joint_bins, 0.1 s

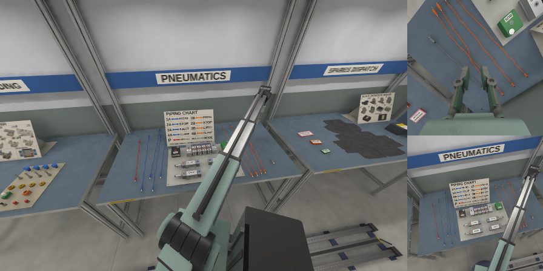R joints 105 98 227 260 0 -112 -1, -174 -855 257, 6 23 -97, 97 -24 0, 24. Torso joints 712. Base. Camera -22 88 852, 20 -74 -65, -96 -27 0

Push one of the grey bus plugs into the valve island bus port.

130 126 132 131 135 128 151 64 128 128 128 128
